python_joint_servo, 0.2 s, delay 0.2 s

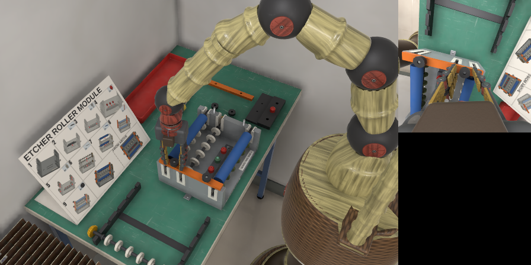R joints -15 17 37 92 0 34 -91, 553 144 136, 0 0 -100, 96 28 0, 42. Torso joints 361. Base. Camera 95 818 1232, 31 -57 -76, -88 -48 0
arm.servo_j([-0.266, 0.300, 0.649, 1.600, 0.004, 0.592, -1.595])
arm.gripper.move(0.042)
torso.move(0.361)
base.move(0.000, 0.000, 0.000)

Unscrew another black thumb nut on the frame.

arm.servo_j([-0.268, 0.296, 0.651, 1.603, -0.004, 0.588, -0.762])
